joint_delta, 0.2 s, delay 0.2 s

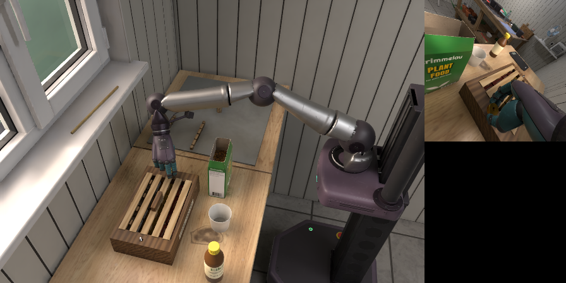R joints 0 70 38 32 1 90 -99, 656 205 103, 0 0 -100, -44 90 0, 21, tips 15 27 124, 23 63 125, 7 64 125, -9 40 59, -21 39 53. Torso joints 680. Base. Camera 283 984 1052, 20 -70 -69, -96 -27 -1

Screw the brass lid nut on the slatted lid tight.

R533458498595520398563485t501510498i499496499m500495498r499501498l500501499 B500500500
